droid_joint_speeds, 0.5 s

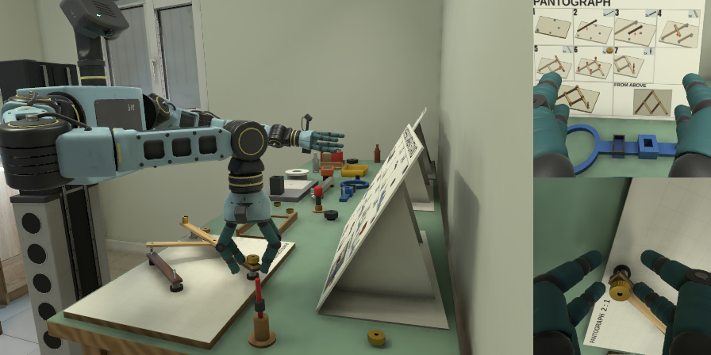R joints 77 52 -80 90 -98 90 29, 518 -269 41, -1 0 -100, -99 -15 1, 35, tips 19 -26 131, 19 26 131, -19 19 130, -19 -26 131. L joints 26 76 -35 88 -151 -2 -42, 647 463 165, 98 -14 -12, -14 -99 0, 112, tips 19 66 131, 19 -66 131, -19 -66 131, -19 66 131. Torso joints 611. Base. Camera 701 -894 326, -22 95 -20, 98 21 -5

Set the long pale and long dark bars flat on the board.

[0.04, -0.13, -0.03, -0.13, 0.00, 0.01, -1.79, 0.68, 0.000, 0.000, 0.000, 0.000, 0.000, 0.000, 0.000, 0.005, 0.000, 0.000, 0.000, 0.000, 0.00, 0.00, 0.00, 0.00, 0.00, 0.00, 0.00, 0.00, 0.000, 0.000, 0.000, 0.000, 0.000, 0.000, 0.000, 0.000, 0.000, 0.000, 0.000, 0.000, 0.000, 0.000, 0.000, 0.000]
